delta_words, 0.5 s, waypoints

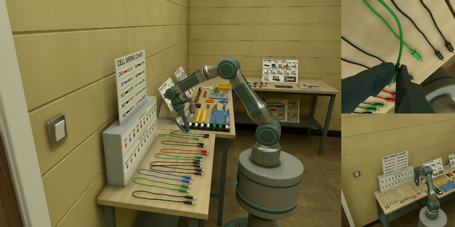R 100 638 1472, 35 92 -17, 93 -31 21, 8. Base. Camera 716, 0 34 94, 100 0 0

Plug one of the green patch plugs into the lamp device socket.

R left 39 up 5 away 8 tipaway 1 cw 39 tipleft 3 close 2 B500500500
